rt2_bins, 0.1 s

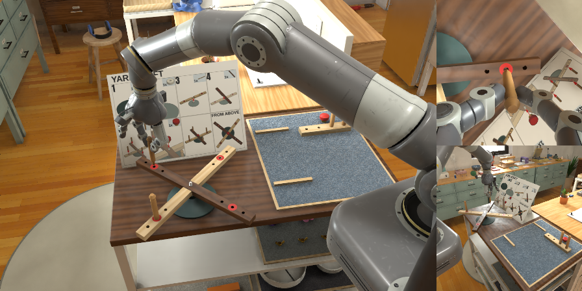R 679 399 155, 7 5 -100, 90 43 9, 9, tips 0 -16 176, 30 95 176, 0 16 178, -30 102 174. Base. Camera -243 525 885, 73 -26 -64, -37 -93 -4

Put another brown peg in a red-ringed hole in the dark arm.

0 128 129 125 128 128 128 255 128 128 128 128 128 128 128 128 128 128 128 128 128 128 128
